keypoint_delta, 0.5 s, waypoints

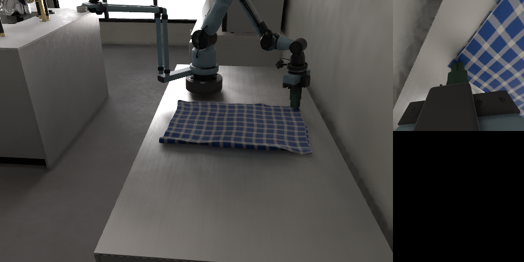R 364 516 1119, 9 100 -1, -76 6 -65, 2. Camera 540, 0 49 87, 100 0 0

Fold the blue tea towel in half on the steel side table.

R501502500519498515482501484
